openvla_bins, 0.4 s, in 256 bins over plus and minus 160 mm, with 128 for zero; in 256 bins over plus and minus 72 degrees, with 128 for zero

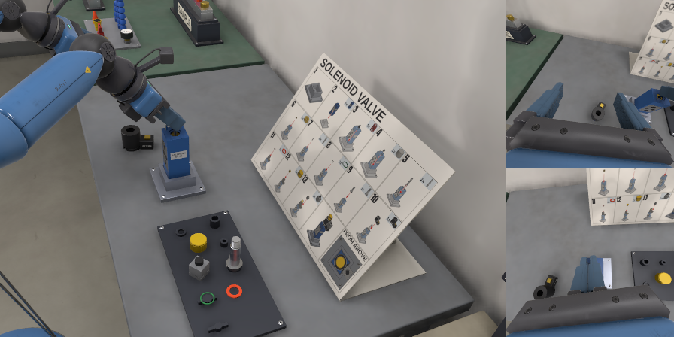R -156 -96 966, 49 41 77, 53 56 -63, 5. L -312 -242 1042, 65 22 73, 47 64 -61, 94. Base. Camera 709, 7 -77 -63

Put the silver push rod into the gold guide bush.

128 128 128 128 128 128 53 128 128 128 128 128 128 255 128 128 128
